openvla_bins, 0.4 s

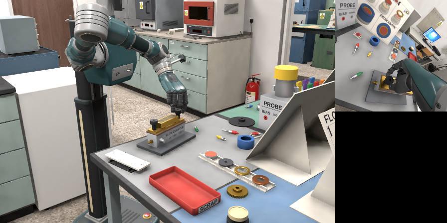R 38 -8 1226, 2 94 34, 56 27 -79, 3, tips 3 35 125, 27 61 126, 7 43 72, -9 40 65, -21 39 58. Base. Camera 524, -2 -94 -34

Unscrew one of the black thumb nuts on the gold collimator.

128 128 128 128 128 128 10 119 115 130 134 139 131 128 128 128 128 128 128 128 128 128 128 128 128
